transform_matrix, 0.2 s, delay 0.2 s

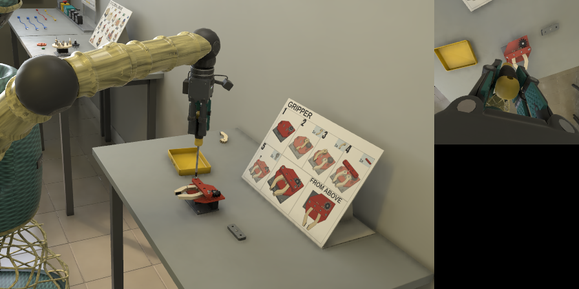R 689 -144 238, 0 0 -100, -25 -97 0, 31. Base. Camera 626 -1440 769, 8 91 -41, 100 -6 7
matrix: 0.968 -0.250 -0.001 0.689 -0.250 -0.968 0.000 -0.144 -0.001 0.000 -1.000 0.238; gripper: 0.031
base: 0.000 0.000 0.000

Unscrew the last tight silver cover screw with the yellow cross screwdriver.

matrix: 0.478 -0.878 0.001 0.689 -0.878 -0.478 0.001 -0.146 -0.001 -0.001 -1.000 0.239; gripper: 0.001
